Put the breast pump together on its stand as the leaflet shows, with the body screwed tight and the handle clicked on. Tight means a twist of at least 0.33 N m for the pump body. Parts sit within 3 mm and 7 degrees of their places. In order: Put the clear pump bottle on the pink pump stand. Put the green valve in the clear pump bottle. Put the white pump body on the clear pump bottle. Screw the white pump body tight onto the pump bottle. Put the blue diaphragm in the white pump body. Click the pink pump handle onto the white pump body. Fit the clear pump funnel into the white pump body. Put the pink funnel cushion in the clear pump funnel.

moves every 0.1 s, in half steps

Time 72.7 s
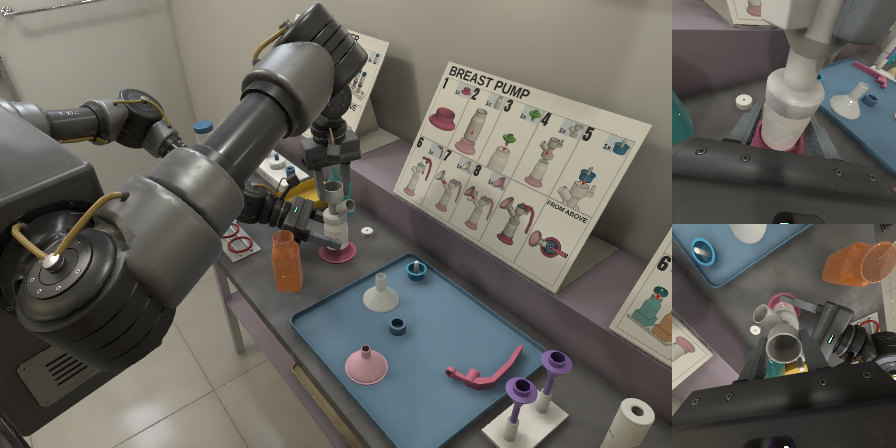C536 R492639464500600500408500462042e493548404 L496665463592537486484501401060e385604497

R500500500500458500500
R500500500501458498500
R500498500500458500500e501500498
R500498500500458500500
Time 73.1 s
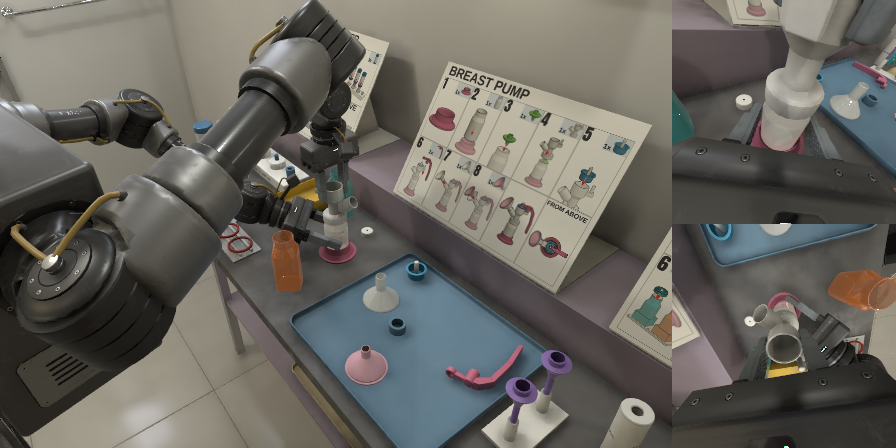C536 R492639464500600500422500437042e492547404 L496665463592537486484501401060e385604497

R501498498500458500500
R498500499500456500500e501500498
R498498499500458500500
R498500499500458500500
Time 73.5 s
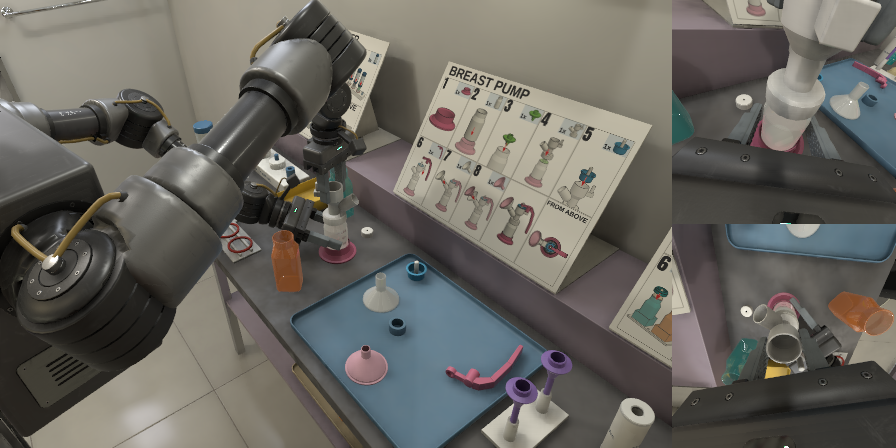C536 R492639464500600500443500418042e493547404 L496665463592537486484501401060e385604497

R500498500500458500500
R500500500500458500500e503504500
R500498500500458500500
R498500499500458500500
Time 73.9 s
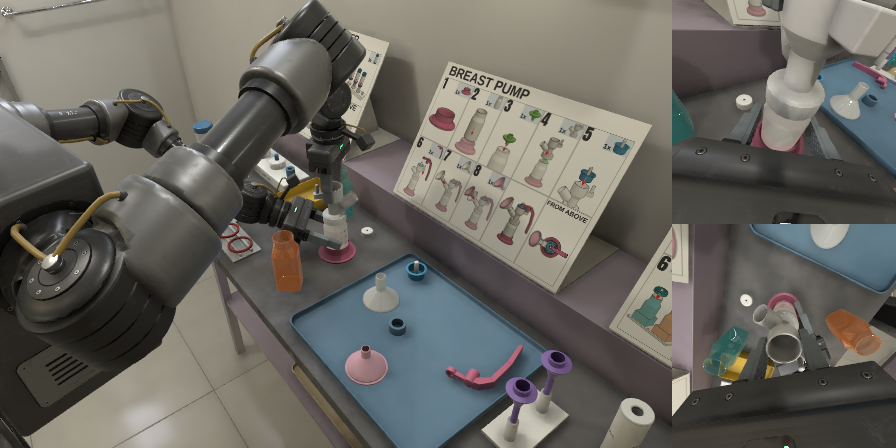C536 R492639464500600500469500405042e492547404 L496665463592537486484501401060e385604497

R500498500500458500500e501500498
R498498499500458500500
R500498500500458500500
R500500500500458500500
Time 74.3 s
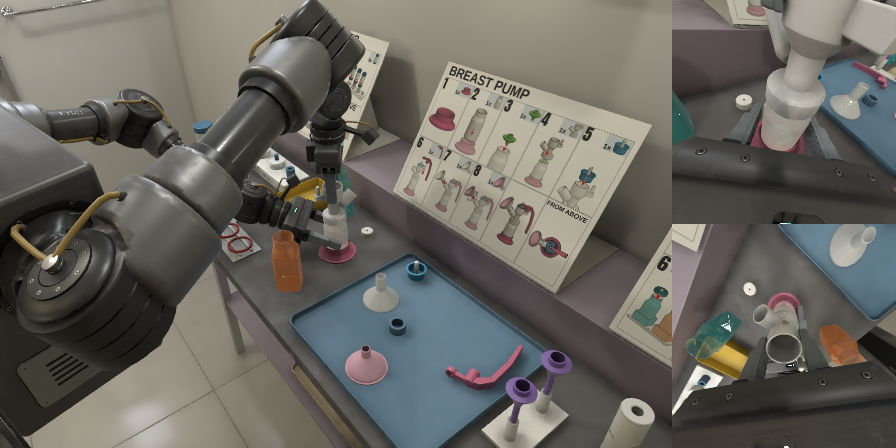C536 R492639464500600500497500400042e492546404 L496665463592537486484501401060e385604497

R500500497500458500500e504502498
R498500499500458500500
R500500497500458500500
R501502498500458500500e501500498
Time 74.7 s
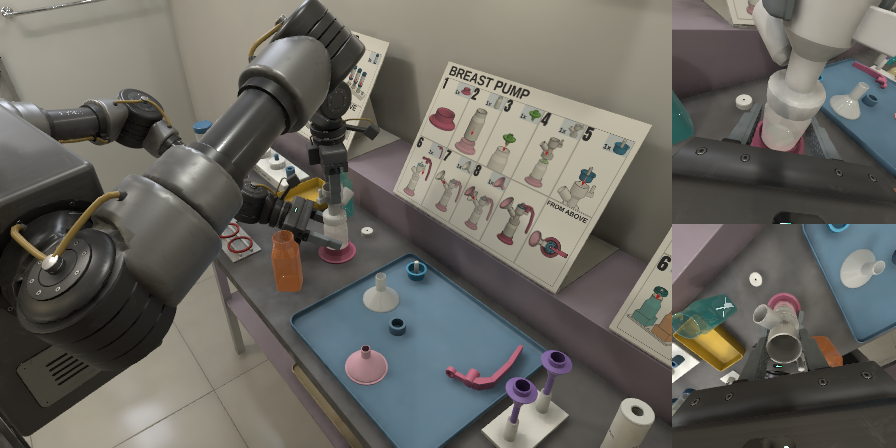C536 R492639463500600500526500403042e492546404 L496665463592537486484501401060e385604497

R500500500500460500500
R499500502500474500500
hold
hold
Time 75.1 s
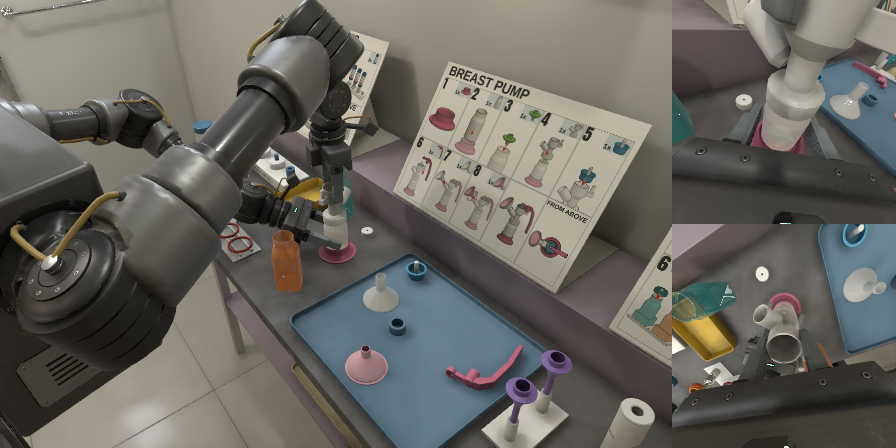C536 R492639464500600500540500408042e492546404 L496665463592537486484501401060e385604497

hold
hold
L501500498500500500495
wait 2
L500500500500500500495
